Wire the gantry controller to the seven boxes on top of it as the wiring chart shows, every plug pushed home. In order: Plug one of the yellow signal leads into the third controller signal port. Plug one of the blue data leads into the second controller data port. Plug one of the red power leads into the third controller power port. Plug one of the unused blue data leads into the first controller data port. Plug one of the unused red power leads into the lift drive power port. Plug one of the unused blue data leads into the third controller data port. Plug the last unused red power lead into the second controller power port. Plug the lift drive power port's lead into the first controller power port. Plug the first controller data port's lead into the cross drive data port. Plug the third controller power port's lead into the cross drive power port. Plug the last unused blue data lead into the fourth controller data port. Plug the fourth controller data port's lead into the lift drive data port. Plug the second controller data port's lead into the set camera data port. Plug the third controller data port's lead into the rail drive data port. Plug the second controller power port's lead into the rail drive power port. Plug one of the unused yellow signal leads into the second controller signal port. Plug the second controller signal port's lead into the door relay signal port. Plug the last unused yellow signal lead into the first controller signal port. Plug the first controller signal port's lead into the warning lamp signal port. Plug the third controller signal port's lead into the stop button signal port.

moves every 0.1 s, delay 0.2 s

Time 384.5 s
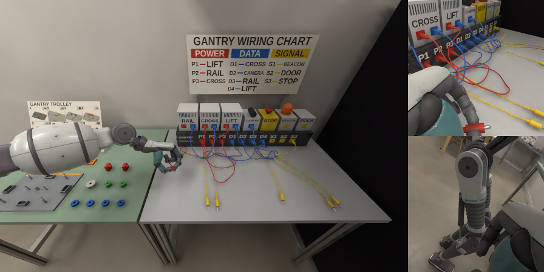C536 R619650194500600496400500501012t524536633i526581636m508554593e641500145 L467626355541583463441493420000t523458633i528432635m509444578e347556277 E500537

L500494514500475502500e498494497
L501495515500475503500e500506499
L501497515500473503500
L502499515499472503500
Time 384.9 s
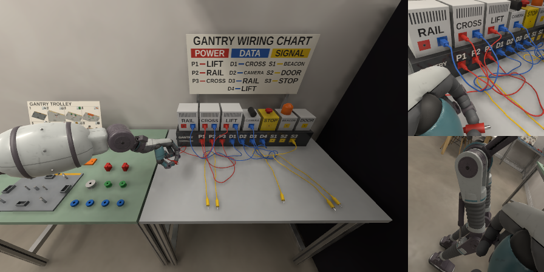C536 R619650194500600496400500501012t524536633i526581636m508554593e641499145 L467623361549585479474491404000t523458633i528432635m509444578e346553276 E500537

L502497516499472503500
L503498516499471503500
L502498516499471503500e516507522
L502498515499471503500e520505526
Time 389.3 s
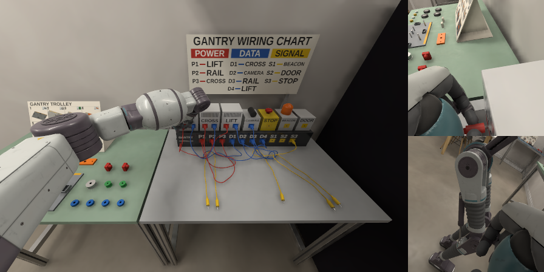C536 R619650193500600496400500501012t524536633i526581636m508554593e641499145 L469618420509591540597483516000t524458633i527431635m509444578e410561326 E500537

Lt503481490
Li501518489
hold
hold
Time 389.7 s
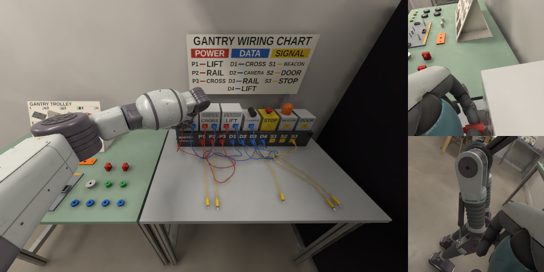C536 R619650193500600496400500501012t524536633i526581636m508554593e641499145 L469618420509591540597483516000t523457633i529431636m509444578e410561325 E500537

Lt504485492i503515491
Lt503489495i502511494m500499499
Lt502492496i502508495
L500500503
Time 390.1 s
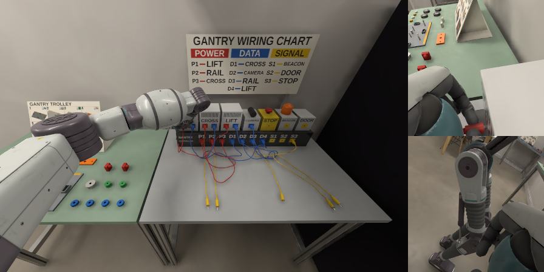C536 R619650193500600496400500501012t524536633i526581636m508554593e640499145 L469618420509591540597483516000t523457633i527431636m509444578e410561325 E500537

L501500506m500501500
L501500507t503490496i502510495m500501501
L501501508t503488495i502512494
L501501510t504486494i502514492
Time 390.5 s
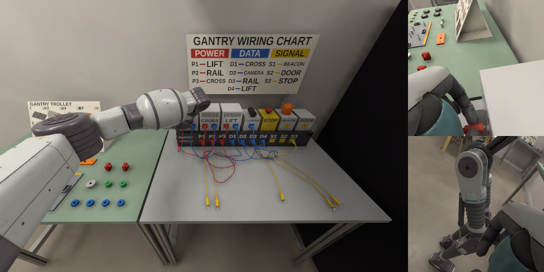C536 R619650194500600496400500501012t524536633i526581636m508554593e641499145 L469618421509591540597483516000t522457633i528430635m509443577e410561326 E500537

L501501511t504485493i502516491
L501501511t505483492i503518490
L501501510i504518489
hold
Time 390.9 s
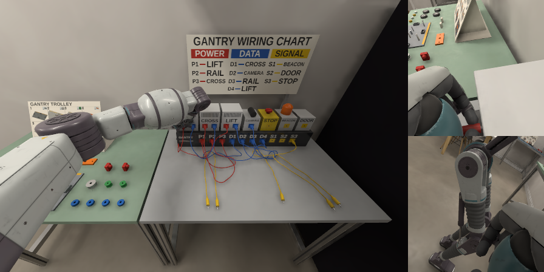C536 R619650194500600496400500501012t524536633i526581636m508554593e641499145 L469618423509591540597483516000t521456632i527430636m509444578e412561327 E500537

Lt505483491
hold
hold
L501501506t504490495i503512493
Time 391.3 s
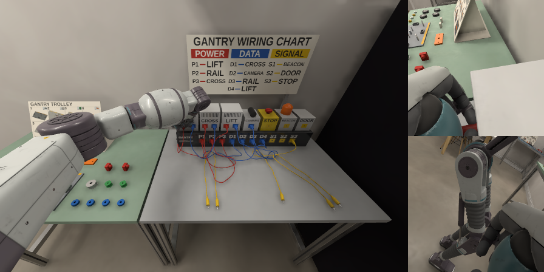C536 R619650194500600496400500501012t524536633i526581636m508554593e641499145 L470618424509591540597483516000t520456632i527429636m509444578e412561327 E500537

L501501505t501498499i501502499
Lt500501500i500499500
hold
Lt500502500
Lt500502500i500499500
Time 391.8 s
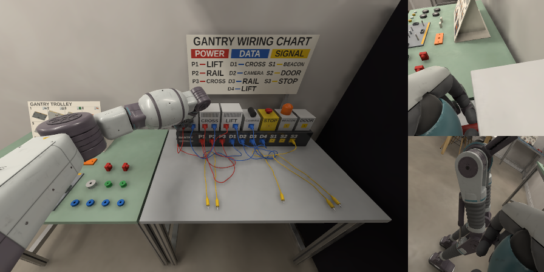C536 R619650194500600496400500501012t524536633i526581636m508554593e641499145 L470618423509591540597483516000t520456632i527428636m509444578e412561327 E500537

Lt500505500i500496500
L500501504t502507502i499492500m500501506
Lt503508502i499492500m500501507
Lt504507501i499493500m500500507
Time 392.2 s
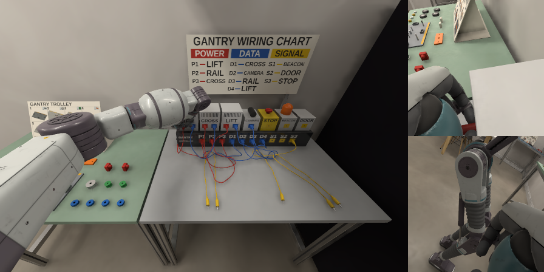C536 R619650194500600496400500501012t524536633i526581636m508554593e641499145 L470618424509591540597483516003t520459632i527426635m509444578e413561327 E500537

Lt505506501i500498499m500500508
Re495507489 Lt506505502i500502500m500500507
Re489514478 Lt507504502m500501506
Re486519474
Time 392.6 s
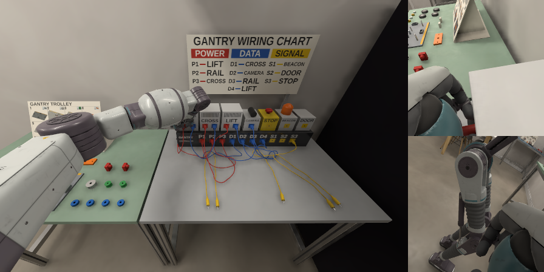C536 R619650193500600496400500501012t524536633i526581636m508554593e640500143 L469618424509591540597483516011t521464632i526419635m509445590e412561326 E500537

Re485520474 Lt508504502i500501500
Re485522475
Re485523476 Lt508504502
Re484524476
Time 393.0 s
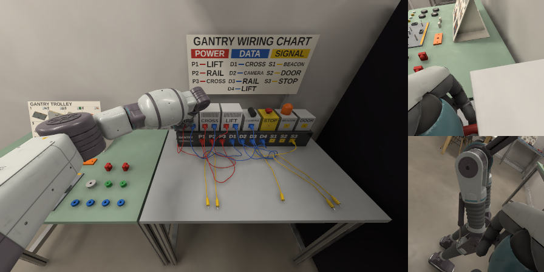C536 R619649193500600497400500501012t524536633i526581636m508554593e634509132 L469618423510591540597483515010t522464632i526421636m509446593e412561327 E500537

Re484524478
Re487521483 Lt509503502
hold
hold
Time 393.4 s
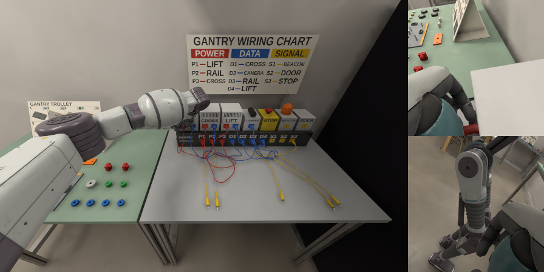C536 R619649194500600497400500501012t524536633i526581636m508554593e628516125 L469618423510591540597483515010t523464633i526421635m509446593e412561327 E500537

Lt509504502
hold
hold
R499497510499502500500e509493509 L502495504
R498492521498503500500e521483522 L503490501500498500500t505502502
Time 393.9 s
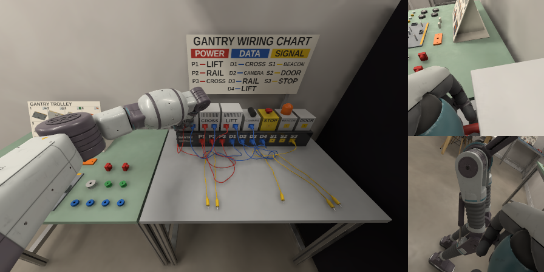C536 R619650194500600496400500501012t524536633i526581636m508554593e627519123 L470618423509591540597483515010t523464633i526421635m509446593e412561327 E500537

R497486534497505500500e533471539 L504485494t502500501
R495482544497508500500e536467549 L503485485t501500500i500499500
R492481549497509501500e532480544 L501486473499500499500t499499499
R489482550497509501500e525496532 L498488463499503499500t498500499i500498500
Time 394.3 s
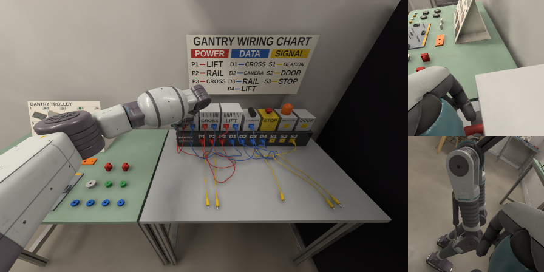C536 R618646201500600494400500505012t524536633i526581636m508554593e635512132 L470614422509591541597483516011t527465634i526421635m509446593e411560326 E500537

R489480550497509501500e521506524 L490489455499508499500
R489479551497510501500 L482493450498514499500
R489479555497510501500 L475497449498521499500t499500500e438496468
R487481558496510501500 L470502448498526499500e432495460
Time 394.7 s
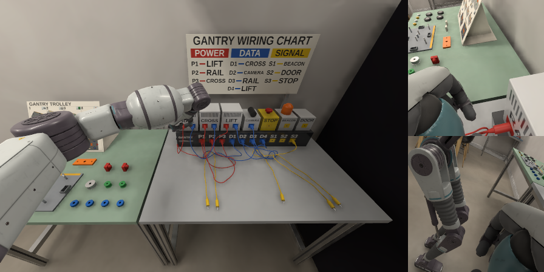C536 R613637224497599487402500520012t524536633i526581636m508554593e649509150 L468609405513591539598483509012t525465633i526419636m509446593e394559319 E500537

R488479560496510502500 L467503446497529498500e429494451
R490477561496510502500 L466504444497531498500e430495443
R493477564497510502500 L466502442497532499500e431493435
R496480566496510502500 L466503441497533499500e437493429
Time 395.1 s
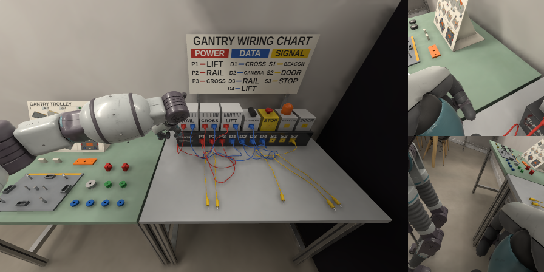C536 R608629245494598481405500532012t524536633i526581636m508554593e657512161 L459609385525592532596482478012t524465633i526419636m509446593e373557306 E500537

R499484569495510503500 L468502443497534499500e444492425
R502490571495508503500 L470501446498534500500e449489422
R511496570494505504500 L470500448498534500500
R520500568493503504500 L468500448498533500500
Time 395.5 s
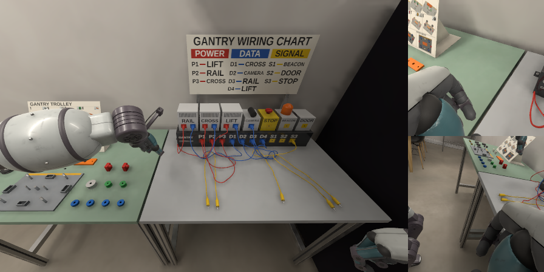C536 R606621272488596476411500545012t524536633i526581636m508554593e667522181 L446611361536592514576480438012t524465633i526419636m509446593e348555278 E500537

R528503568493501504500 L469500447499533500500
R531504567493500504500 L470501446500534500500
R533504566492500504500 L471503447500534500500
R533506564492500504500 L472503449501533500500
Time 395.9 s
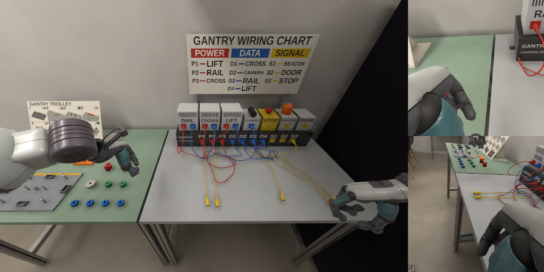C536 R614620304480592465413500549012t524536633i526581636m508554593e674540213 L432611335535593493533480408012t524465633i526419636m509446593e330548236 E500537

R531513563493500503500 L473502449502533500500
R528519561493499503500e486535568 L473502450503532500500
R523524554493499503500 L473502453504530499500e504488438
R520526547494499502500 L474503455504529499500e506491443
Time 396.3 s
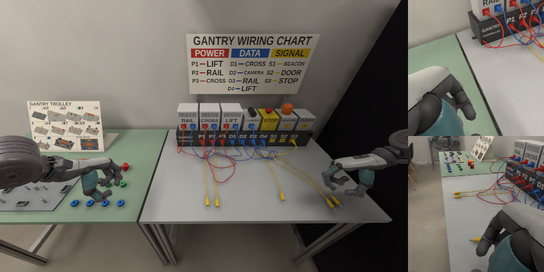C536 R625622327474586456413499550012t524536633i526581636m508554593e672552233 L421612315528594481493482402012t524465633i526419636m509446593e328544213 E500537

R514531532496500501500 L475504456504529498500e508494450
R508535517497500500500 L477506456504529497500e509495456
R503532505 L477506456505530496500e510497460
R500522498 L476506454505530496500e511499463
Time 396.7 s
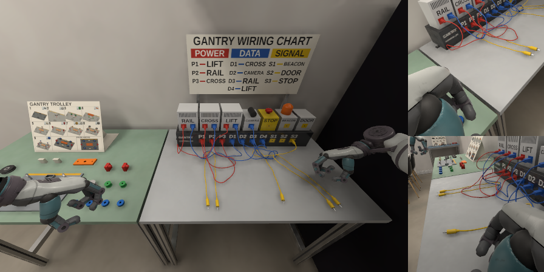C536 R633635347469580448413499550012t524536633i526581636m508554593e662567260 L409614293518596477448489415012t524465633i526419636m509446593e332539184 E500537

R499511496 L478505458504527496500e510502470
R499503497 L482503469502521496500
L489502482501514497500
L495502493
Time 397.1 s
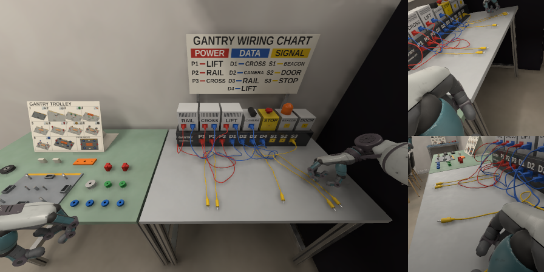C536 R633643347470580448413500549012t524536633i526581636m508554593e661569261 L400616276514597479419499441012t524465633i526419636m509446593e336539171 E500537

hold
hold
hold
hold
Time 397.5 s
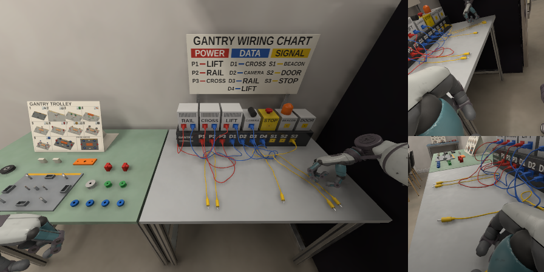C536 R633643347470580448413500549012t524536633i526581636m508554593e662569260 L398616273514597478414501448012t524465633i526419636m509446593e336539170 E500537

R500499494500495500500
R500498487500488500500
R498498478500480500500
R498498471499474500500
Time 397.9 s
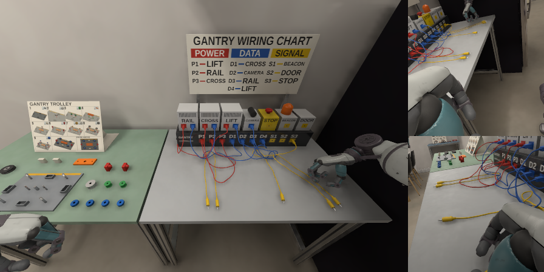C536 R633643345473580446411500545012t524536633i526581636m508554593e662569261 L398616273514597478414501448012t524465633i526419636m509446593e336539170 E500537

R498501466499471500500
R500505466499472500500
R500513475499480500500
R499520487499489500500e497504505
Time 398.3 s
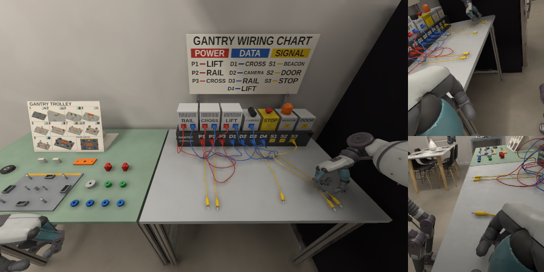C536 R633643332494580441401500510012t524536633i526581636m508554593e662569261 L398616273514597478414500448012t524465633i526419636m509446593e336539170 E500537

R493519495
R487512499
R484506500
R485503500
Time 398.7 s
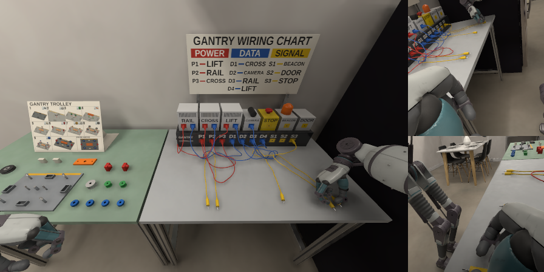C536 R632649327502580440400500496012t524536633i526581636m508554593e660570262 L398616273514597478414500448012t524465633i526419636m509446593e336539170 E500537

R486504500t499500500
R489506500
R494506501
R498506501
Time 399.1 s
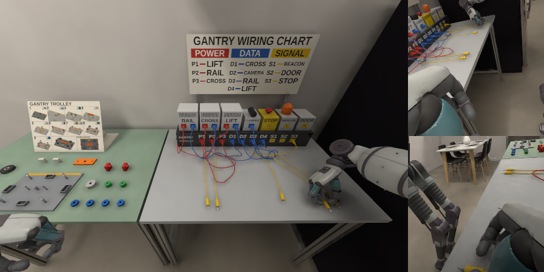C536 R627651327503580440400500496012t525535633i526581636m508554593e660571262 L398616273514597478414501448012t524465633i526419636m509446593e336539170 E500537

hold
hold
Rt499501500i500498500
Rt499504500i500495500
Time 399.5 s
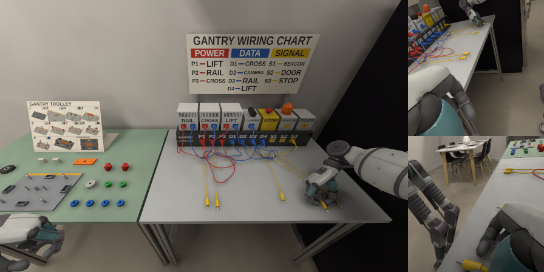C536 R625652327503580440400500496012t525535633i526581635m508554593e660572263 L398616273514597478414500448012t524465633i526419636m509446593e336539170 E500537

hold
R500502499t499504500i500495500
Ri501495500
Ri501495500
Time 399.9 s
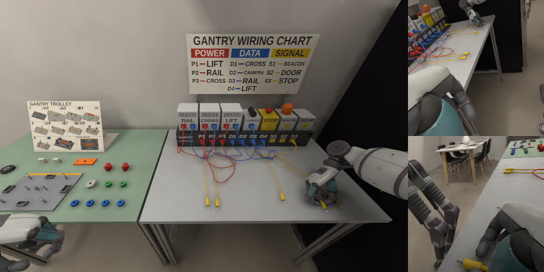C536 R625652327503580440400500496007t525538633i526577636m508554593e660572263 L398616273514597478414501448012t524465633i526419636m509446593e336539170 E500537

Rt499502500i501495500
R500501500t499503501i500495500
Rt499499500i500499499
R499502499t500506497i501494496m500500498
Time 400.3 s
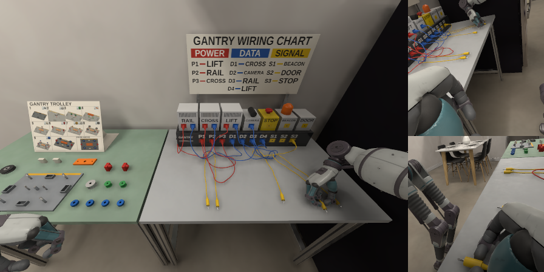C536 R625653327503580440400500496003t525540633i527572636m508554593e660572263 L398616273514597478414501448012t524465633i526419636m509446593e336539170 E500537

Rt501512494i503488493m500499496
R500501500t501518492i503484491
Rm500500496
R500501500t502518492i502483490m500500496
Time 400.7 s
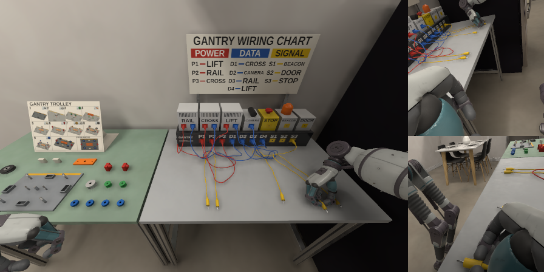C536 R625653327503580440400500496000t525542632i528569635m508554590e660572263 L398616273514597478414501448012t524465633i526419636m509446593e336539170 E500537

R500502499m500500496
Rm500500496
Rm500500496
hold
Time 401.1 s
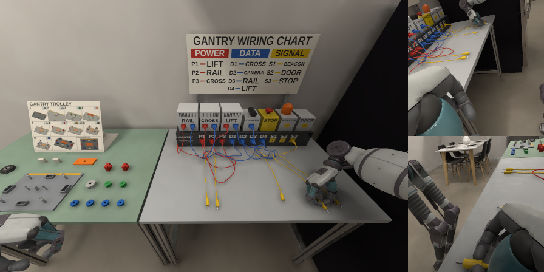C536 R625653327503580440400500496000t525542632i527569635m508554585e660572263 L398616273514597478414501448012t524465633i526419636m509446593e336539170 E500537

Rm500500496
R500500500
R500497500
R500494500m500502498
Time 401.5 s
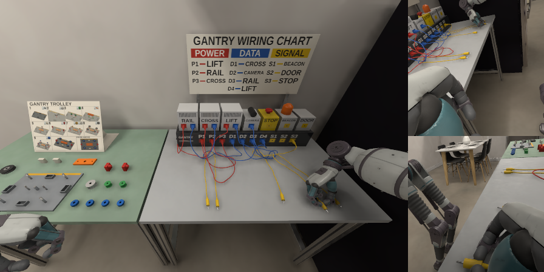C536 R625653327503580440400500496000t525542632i527569635m508554581e660572263 L398616273514597478414501448012t524465633i526419636m509446593e336539170 E500537

R500489500t502514494i503486492
R501486500500501500500t501510496i502490495m500501498
R501484502500505500500t501507497i501492496m500501499
R502483504500510500500i501492496
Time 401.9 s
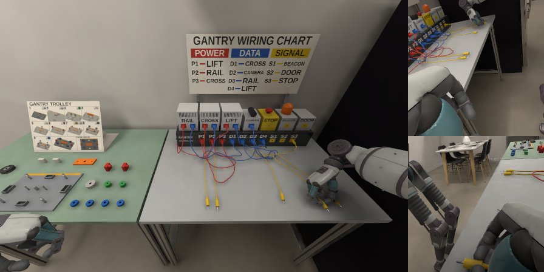C536 R625650327503580440400500496000t524543633i527569635m508556579e660571262 L398616273514597478414500448012t524465633i526419636m509446593e336539170 E500537

R502479508500518500500
R502475511500525500500t502509496i502491495m500500501
R501476515500528501500
R500481517500528501500t502511495i502489494
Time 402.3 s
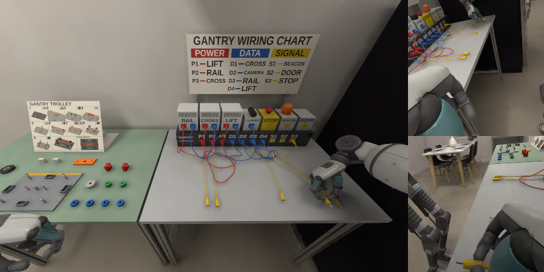C536 R625641329492580440401501515000t524542633i528569636m508557578e664567255 L398616273514597478414501448012t524465633i526419636m509446593e336539170 E500537

R499488515500522500500t502512494i502488493
R499492511500515500500t502514493i502486492
R499496505501508501500
R500499502501504501500t502512495i502488494
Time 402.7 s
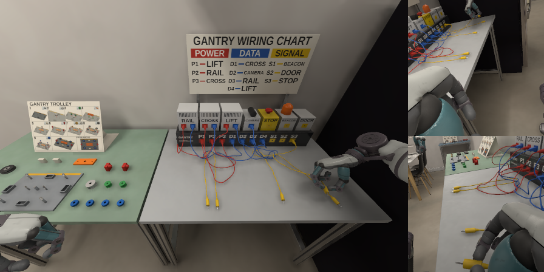C536 R624634336472580446412501547000t524542633i528569636m508556579e667563249 L398616273514597478414501448012t524465633i526419636m509446593e336539170 E500537

Rt502510496i502490495m500500499
Rt502508497i502492496
R500499500
R501496499e501495500
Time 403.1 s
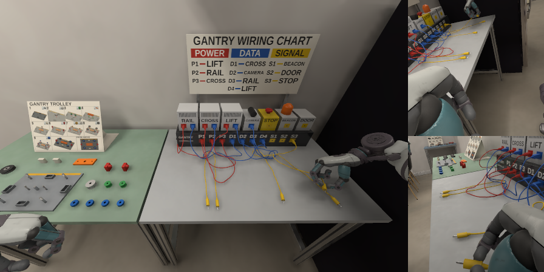C536 R623633337468580449415500552000t524542633i527569636m508556578e667563248 L398616273514597478414501448012t524465633i526419636m509446593e336539170 E500537

R501492499m500500501
R500487500
R499486501
R500490503500505500500
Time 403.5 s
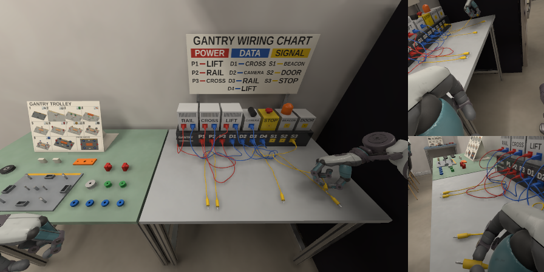C536 R624631337468580449415500552000t525542633i528569636m508556578e668561247 L398616273514597478414500448012t524465633i526419636m509446593e336539170 E500537

R501496506500511500500
R502499510500518500500t502509496i501491495
R502498514501524499500
R503496515501528499500t502511495i501490494
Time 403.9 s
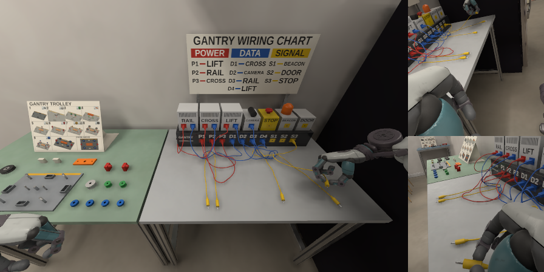C536 R623628339463580452420500561000t525542633i528569636m508556579e669559243 L398616273514597478414501448012t524465633i526419636m509446593e336539170 E500537

R502494515502530499500t502513494i502488493
R501494517502531498500t503514493i503486492
R501494519502530497500t503516492i503485491
R500495520502530497500t503518491i502483489
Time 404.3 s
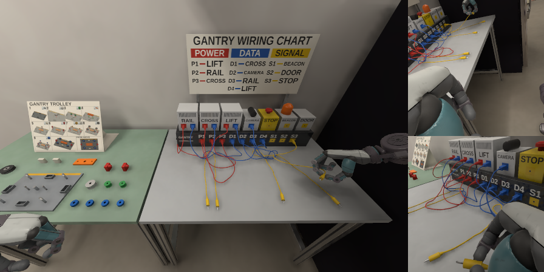C536 R624626345451581467446501584000t525542633i527569636m508556579e671555235 L398616273514597478414501448012t524465633i526419636m509446593e336539170 E500537

R500495520502530497500i497483488
R499496517502527497500t504519491i501481488
R498495515501524498500t504520490
R498496514501522498500
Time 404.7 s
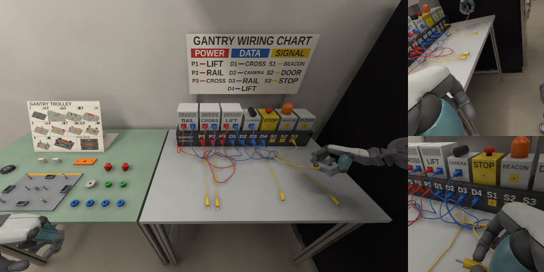C536 R624624356445583494490501600000t525542633i527569636m508556579e673548225 L398616273514597478414501448012t524465633i526419636m509446593e336539170 E500537

R498498514501521498500
R498500514501520497500
R498500513500519497500
R498500513500520498500
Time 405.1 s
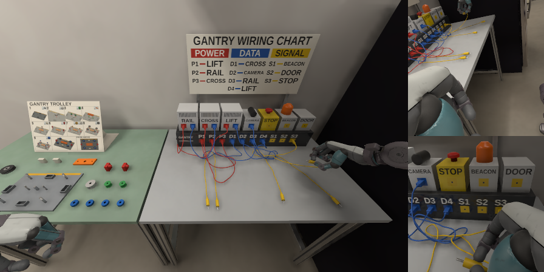C536 R623623362448585511521501598000t525542634i527569637m508556579e673547224 L398616273514597478414500448012t524465633i526419636m509446593e336539170 E500537

R498501513500521498500
R498502514499522498500
R497504517499525497500
R496506520499528497500e495517530
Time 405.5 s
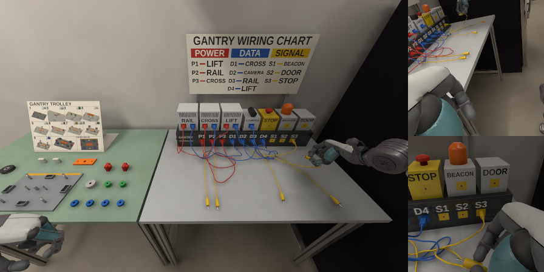C536 R623623367454586522545501589000t525542634i527569637m508556579e673549226 L398616273514597478414500448012t524465633i526419636m509446593e336539170 E500537

R496508522499530497500e492519539
R496508522499530497500e488524545
R495512521498530497500e485529548
R496515523497530498500e480531553
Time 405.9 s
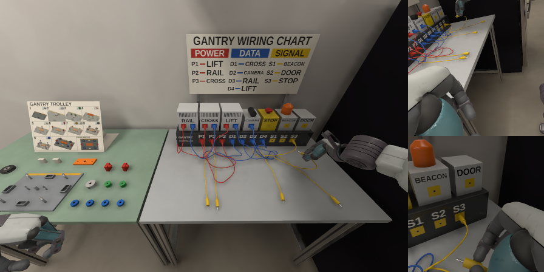C536 R622626377469587538579501562000t525542634i527569637m508556579e670558241 L398616273514597478414500448012t524465633i526419636m509446593e336539170 E500537

R496519528497530498500e474532558
R496520532498527498500e470531558
R497520535498521498500e470526551
R499517534499514498500e473520542
